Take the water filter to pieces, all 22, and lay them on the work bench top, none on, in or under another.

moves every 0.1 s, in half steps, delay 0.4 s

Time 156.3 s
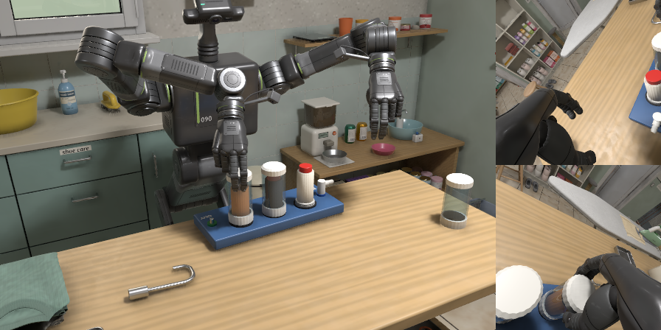C523 R491609488500600499509499400049t515516624i524580625m506580625r490543556l478542551e412539515 L573589517500600498509502600060t515490624i523416626m506416625r490460566l479461560e591548617

R496498502500446500500
R494498501502446499500
R494498501502446499500
R496498500502446499500
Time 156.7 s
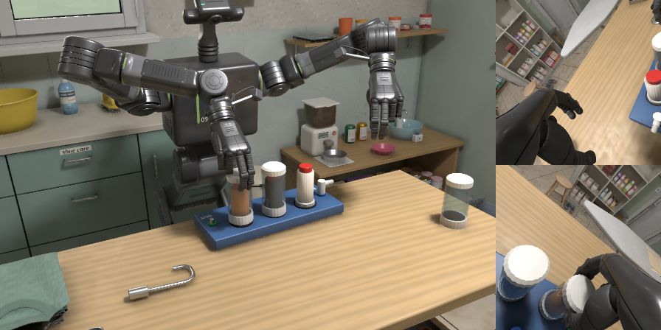C523 R491609488500600500546500411049t515516624i524580625m506580625r490543556l478542551e401543514 L573589517500600498509502600060t515490624i523416626m506416625r490460566l479461560e591548617

R496498502500446500500
R496498502500450500500
R496498502502460499500
R496498502502474499500e496514497
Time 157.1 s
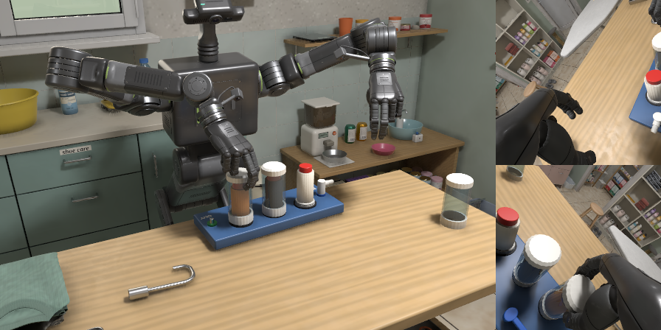C523 R491609488500600500576500435049t515516624i524580625m506580625r490543556l478542551e394548514 L573589517500600498509502600060t515490624i523416626m506416625r490460566l479461560e591548617

Le499498498
hold
hold
hold
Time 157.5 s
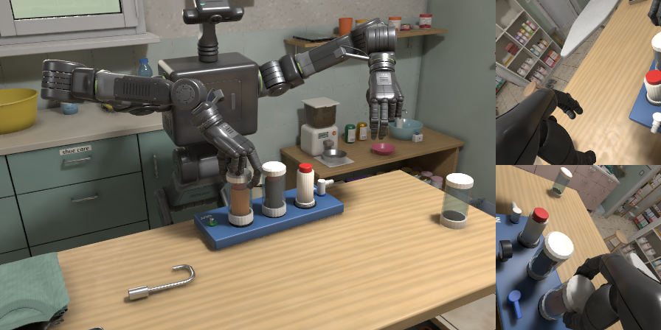C523 R491609489500600499593499464049t515516624i524580625m506580625r490543556l478542551e390555512 L573589517500600498509502600060t515490624i523416626m506416625r490460566l479461560e591548617

hold
R496500502t502526494i499486498m500485497
Rt501509499i499495500m500495499
Rt500499500i500501500m500501500
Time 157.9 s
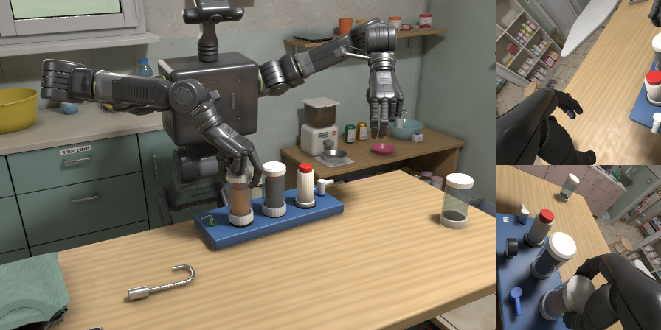C523 R491609489501600500595499469049t514516624i524580625m506580625r490543556l478542551e390554513 L573589517500600498509502600060t515490624i523416626m506416625r490460566l479461560e591548617

Rt500499500i500501500m500501500
Rt500498500i500502500m500501500
Rt500498500i500502500m500502500
Rt500493500i500505500m500505500r500499501l500499501
Rt500489500i500510500m500511500r500499502
Rt501487500i500513500m501514500r500498506l501498505
R498496501i499508500m501508500r500499504l501499504
Ri499502500m501502500r500497505
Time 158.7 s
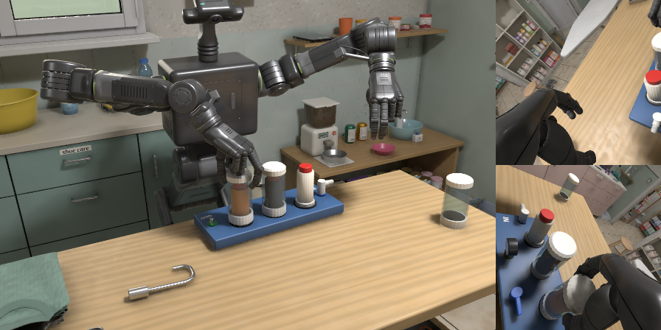C523 R491609489501600500595499468056t514513624i524584625m506584625r490543556l478542551e390554513 L573589517500600498509502600060t515490624i523416626m506416625r490460566l479461560e591548617

Rt500499500m500498500r500498503l501499503
R498496501i500499500r500499503
R499484498500512500500l500499503
R501474497500528500500r500500502
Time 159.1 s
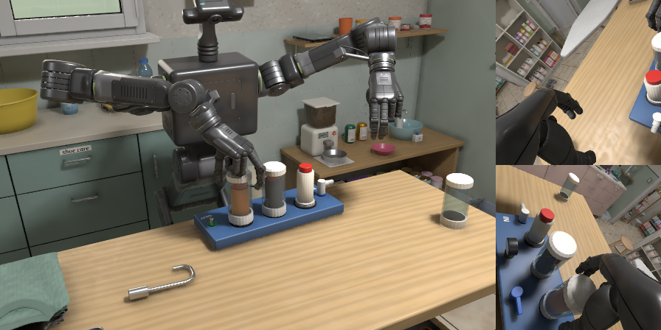C523 R490609489501600500595499468081t515500624i524596626m506596626r490541561l479540555e390554513 L573589517500600498509502600060t515490624i523416626m506416625r490460566l479461560e591548617

R500478500500540500500r500501502
R499490503500550500500
R499498503500566500500
R501498502501584502500
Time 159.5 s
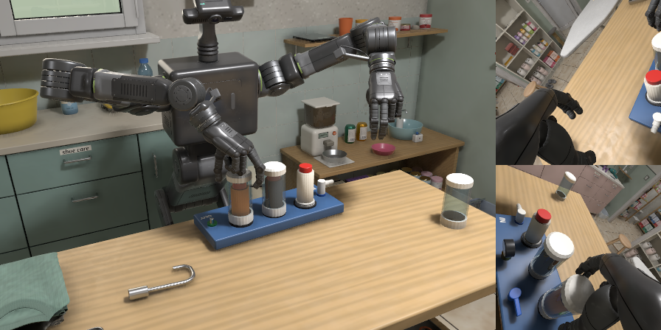C523 R490607488501600500593499463080t515499624i523594626m506594626r490539564l479539558e390553513 L573589517500600498509502600060t515490624i523416626m506416625r490460566l479461560e591548617

R501498502500596500500
R501498502498600501500
R498498501498602501500e594458513
R498498501500602500500
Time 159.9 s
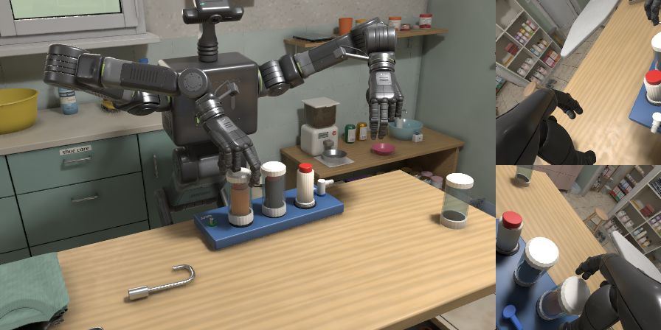C523 R491606488501600500571500430080t515499624i523594626m506594626r490540566l479539559e393546515 L573589517500600498509502600060t515490624i523416626m506416625r490460566l479461560e591548617

R497500504500602500500
R497500504501604502500e602488513
R497500504501604502500
R498498501501602502500
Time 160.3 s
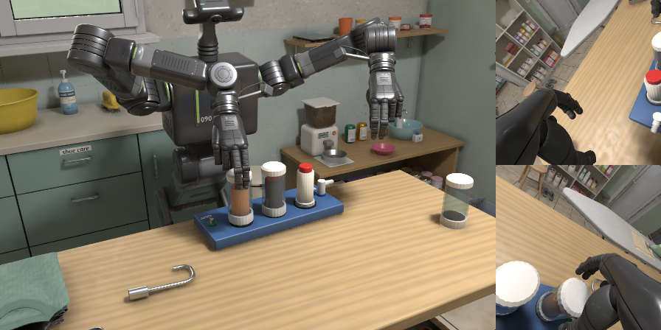C523 R491606487501600500511500401080t515499624i524594626m506594626r490540566l479539559e408537517 L573590517500600498509502600060t515490624i523416626m506416625r490460566l479461560e591548617

R498500501501602502500
R498498501500602500500
R499498503500600500500e565532503
R496498502500598500500
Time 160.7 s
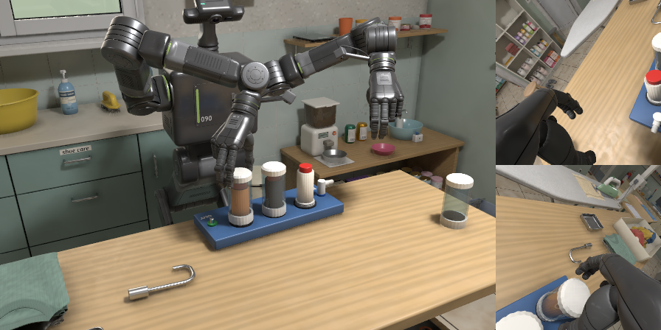C523 R490606487500600499443500418080t515499624i524594626m506594626r490540566l479539559e428534519 L573589517500600498509502600060t515490624i523416626m506416625r490460566l479461560e591548617

R496498502500582500500
R496500500500564500500
R498510501500548500500
R498520501500536500500e517522498
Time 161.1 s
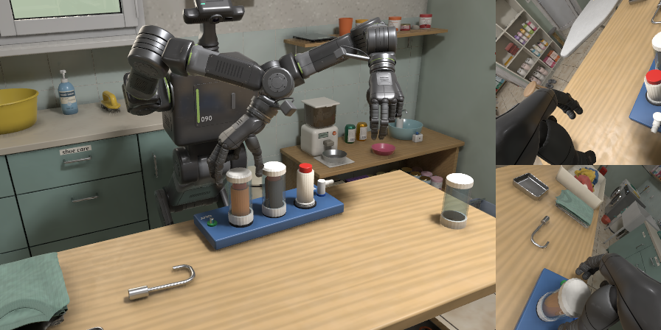C523 R490606487500600499403500475080t515499624i524594626m506594626r490540566l479539559e442540520 L573589517500600498509502600060t515490624i523416626m506416625r490460566l479461560e591548617

R498518501500522500500
hold
hold
Rt500502500i500499500m500498500
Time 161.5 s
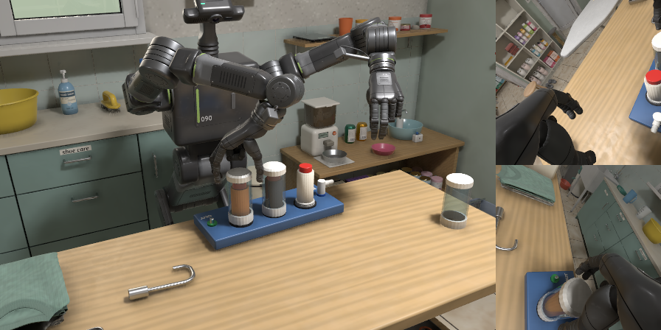C523 R490607487499600500402499518080t515499624i524594626m506594626r490540566l479539559e448546519 L573589517500600498509502600060t515490624i523416626m506416625r490460566l479461560e591548617

Rt500504500i500496500m500495500
Rt500504500
Rt500504500i500496500m500495500
Rt500504500i500496500m500495500
Rt500504500i500496500m500495500
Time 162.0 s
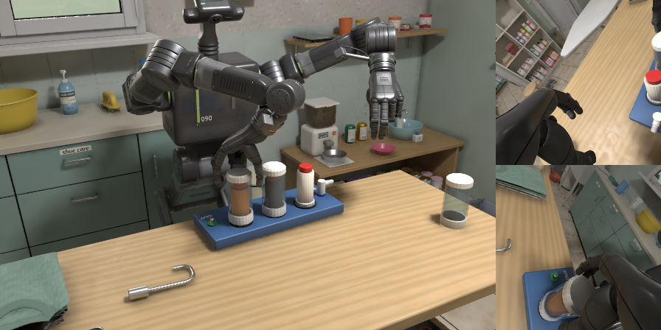C523 R490609487499600500403499525079t515500625i523594626m506594626r490540566l479539559e450548519 L573589517500600498509502600060t515490624i523416626m506416625r490460566l479461560e591548617

Rt500504500i500496500m500495500
Rt500504500i500496500m500495500
Rt500504500i500496500m500495500
Rt500504500i500496500m500495500
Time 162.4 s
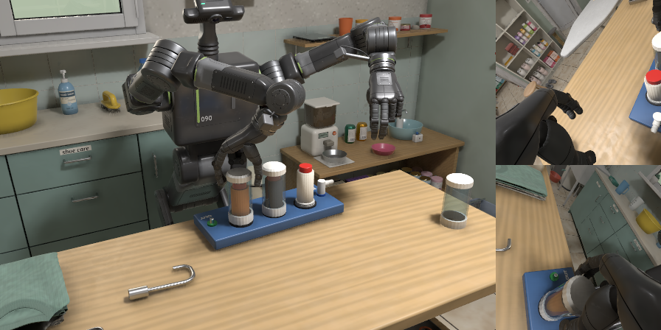C523 R490609487499600500403499525068t515505625i523589626m506587626r490540566l479539559e450548519 L573589517500600498509502600060t515490624i523416626m506416625r490460566l479461560e591548617

Rt500504500i500496500m500495500
Rt500504500i500495500m500500499
Rt500504500i500495500
Rt500499500i500495500
Rt500510499m500493499r500500499l500501500
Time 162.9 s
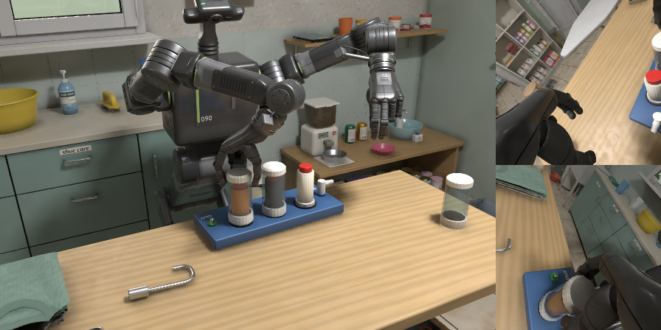C523 R490609487499600500403499525056t515511625i523583626m506581626r490540566l479539559e450548519 L573589517500600498509502600060t515490624i523416626m506416625r490460566l479461560e591548617

Rt501523496i499489498m500487497r500500497l501501498
Rt503536492i499483497m500482496
Rt503534492r500500497l501501497
Rt503535491i498482497m500482496r500500497
Rl500500498
Rm499481495r500500497l500500498
hold
Rr500501497l500501498
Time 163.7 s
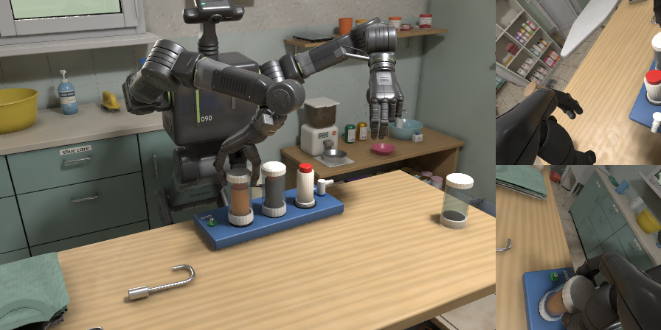C523 R490609487499600500403499525049t516514624i524578625m506579625r490540563l479540556e450548519 L573589517500600498509502600060t515490624i523416626m506416625r490460566l479461560e591548617

hold
R498498501500490500500r500501498l500501498
R498498501500478500500
R498498501499464498500
R499498503499454498500t501534491i499481496r500501499l500501499
R499498503500446500500
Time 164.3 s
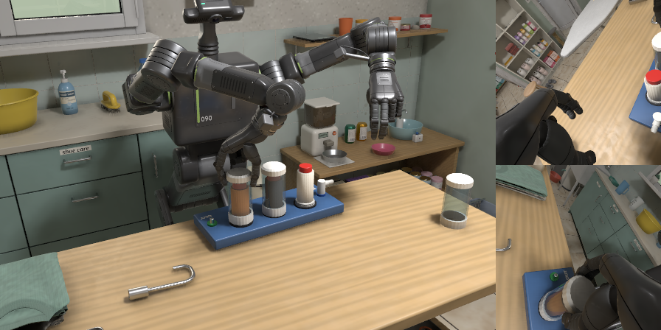C523 R490609487499600500403499525049t516514625i524579626m506579625r490541558l479541553e450548519 L573589517500600498509502600060t515490624i523416626m506416625r490460566l479461560e591548617

R499498503500444500500
R499498503500444500500r499501499
R499498503500446500500
R496498502500446500500e473476505
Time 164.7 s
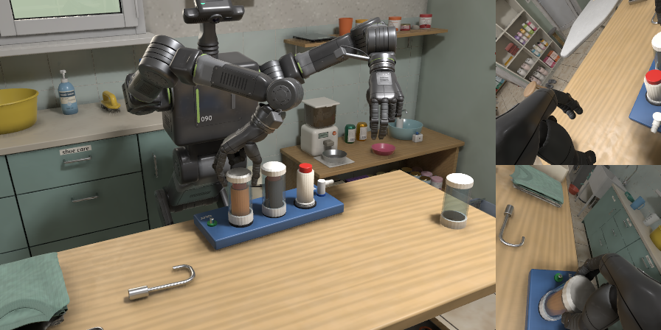C523 R490609487500600499400500503049t516515625i524579626m505579625r490541557l478541552e448545519 L573589517500600498509502600060t515490624i523416626m506416625r490460566l479461560e591548617

R496498502502446499500
R496498502500446500500
R496500502500446500500
R496500502500446500500e455500488
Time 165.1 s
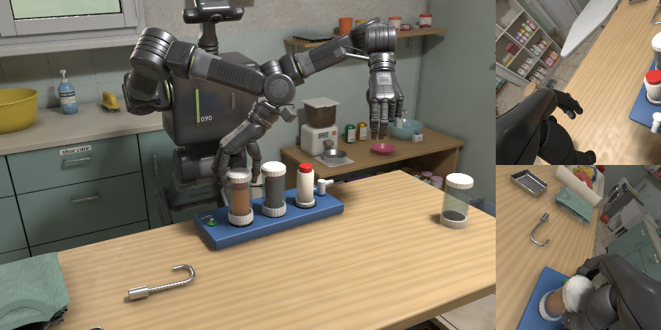C523 R490609487499600499406499465049t516515625i524579625m506579625r490543556l478542551e443541520 L573589517500600498509502600060t515490624i523416626m506416625r490460566l479461560e591548617

R496500502500446500500
R496500502500446500500
R496498502501446497500
R496498502501446497500
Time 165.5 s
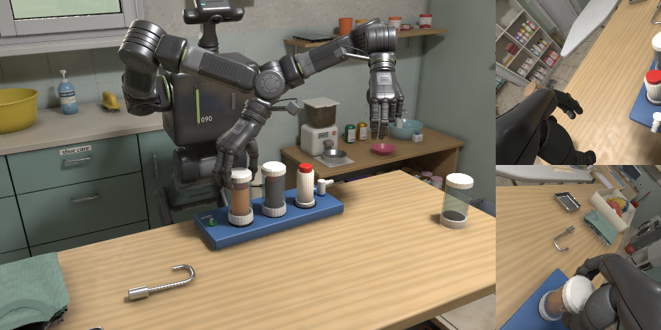C523 R491609487499600499427499432049t516514625i524578625m506579625r489543556l478542551e436536520 L573589517500600498509502600060t515490624i523416626m506416625r490460566l479461560e591548617

R496498502500446500500
R496498502500444500500
R496498500500444500500
R496498500500446500500
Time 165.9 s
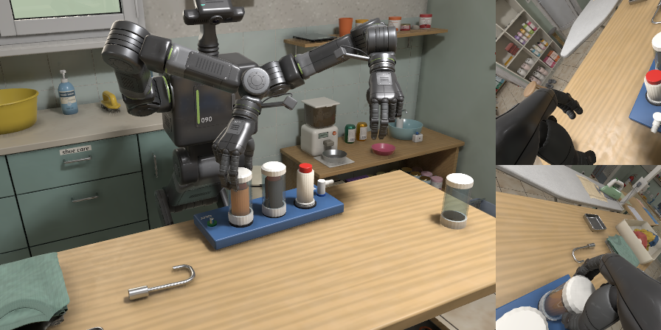C523 R491609487500600500457500410049t516514625i524578625m506579625r489543556l478542551e427536518 L573589517500600498509502600060t515490624i523416626m506416625r490460566l479461560e591548617

R496498502500446500500
R496498502501446497500
R497498499501446497500
R496498502502446499500
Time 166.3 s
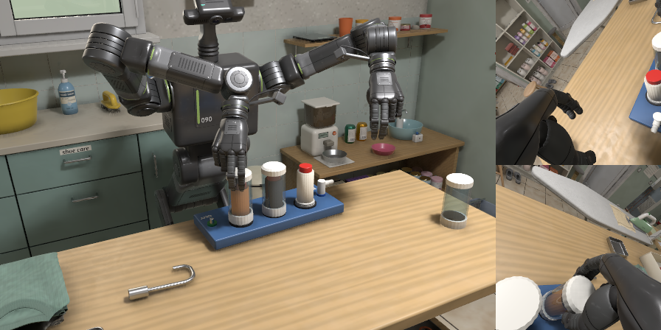C523 R491609487500600500495500400049t516514625i524578625m506579625r489543556l478542551e416537516 L573589517500600498509502600060t515490624i523416626m506416625r490460566l479461560e591548617

R498498501500446500500
R498498501500446500500
R497498499500446500500e461522496
R497498499502446499500
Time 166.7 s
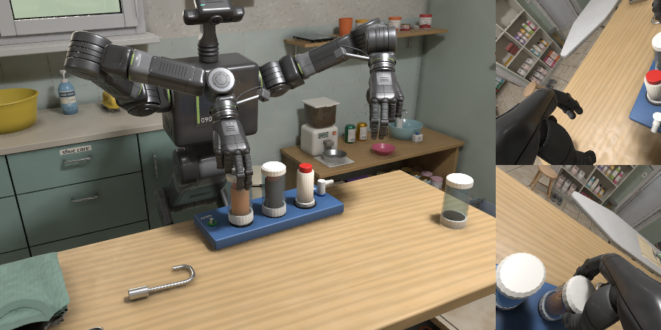C523 R491609488500600500532500405049t516514625i524578625m505579625r489543556l478542551e405541515 L573589517500600498509502600060t515490624i523416626m506416625r490460566l479461560e591548617

R497498499502446499500
R496498500501444497500
R496498500499446498500
R496498502500456500500t500535491i497482497m501482495
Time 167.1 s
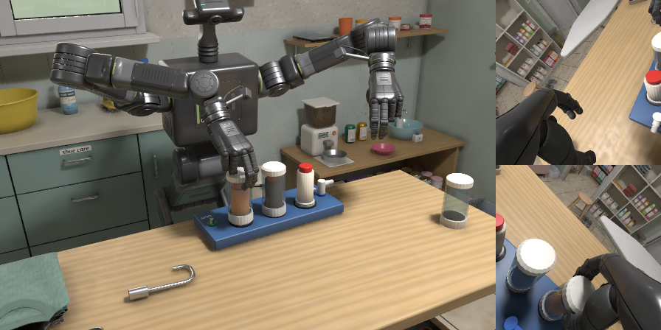C523 R491609488500600500565500424049t516514625i524578625m505578625r489543556l478542551e397546514 L573589517500600498509502600060t515490624i523416626m506416625r490460566l479461560e591548617

R498498501500466500500
R498498501500480500500
hold
hold
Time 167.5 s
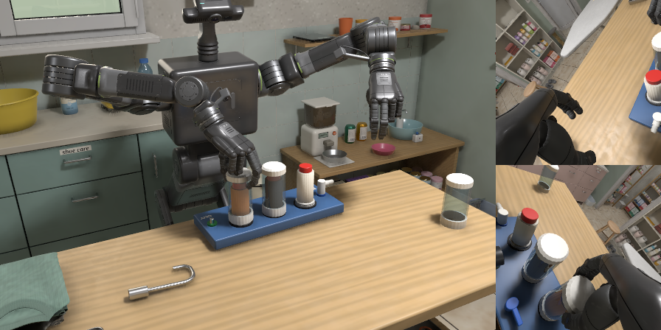C523 R491609488501600500589499454049t516514625i524578625m505578625r489543556l478542551e391552513 L573589517500600498509502600060t515490624i523416626m506416625r490460566l479461560e591548617

hold
hold
R498500501t501527494i498486497m500486496
Rt500509499i499495499m500495499
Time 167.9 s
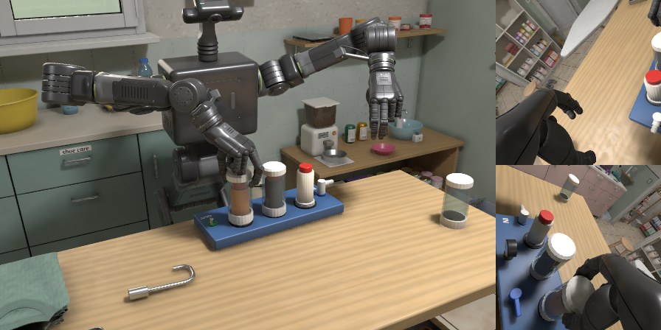C523 R491609489501600500595499469049t515514625i524578626m506579625r489543556l478542551e391555512 L573589517500600498509502600060t515490624i523416626m506416625r490460566l479461560e591548617

Rt500499500i500501500m500501500
Rt500499500i500502500
Rt500499500i500502500m500502500
Rt500499500i500502500m500502500
Rt500494500i500505500m500506500r500499501l500499501
Rt500489499i500510500m500511500r501497503l500500503
Rt500488500i500514500m500514500r500498506l500499504
Rt500492500i500509500m500509500r500499504l501498506
Rt500497500m500503500r500500503
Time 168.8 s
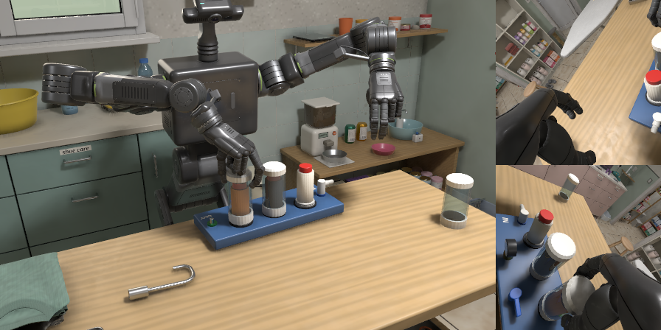C523 R491609488501600500595500469055t515511625i524581625m506582625r489543556l478542551e391556512 L573589517500600498509502600060t515490624i523416626m506416625r490460566l479461560e591548617

Rr500500502l500499502
R498496501500502500500r500500502l500500502
R498484501500514500500r500500502
R497476504500526500500r500500502e504468511
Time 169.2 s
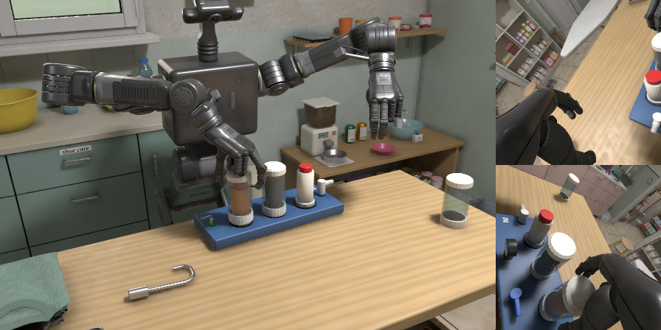C523 R491609488500600500595500469081t515499624i524594626m506595625r490540561l478540556e391556512 L573589517500600498509502600060t515490624i523416626m506416625r490460566l479461560e591548617

R497478504500538500500r500500502l501499501
R499490503500550500500r500500502
R499496503500568500500
R501498502498584501500
